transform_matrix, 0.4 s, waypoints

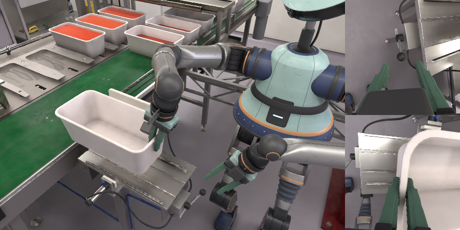R 536 -266 172, 0 -24 -97, 0 -97 24, 10. L 482 -84 59, 15 -53 -84, -9 -85 52, 46. Camera 977 72 727, -66 -41 -62, -53 85 0
right matrix: 1.000 0.002 0.001 0.536 0.002 -0.971 -0.238 -0.266 0.000 0.238 -0.971 0.172; gripper: 0.010
left matrix: 0.985 -0.090 0.150 0.482 0.002 -0.850 -0.526 -0.084 0.175 0.519 -0.837 0.059; gripper: 0.046

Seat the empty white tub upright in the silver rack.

right matrix: 1.000 0.004 0.004 0.533 0.005 -0.969 -0.245 -0.205 0.002 0.245 -0.969 0.137; gripper: 0.000
left matrix: 0.985 -0.090 0.149 0.482 0.002 -0.850 -0.526 -0.087 0.175 0.519 -0.837 0.052
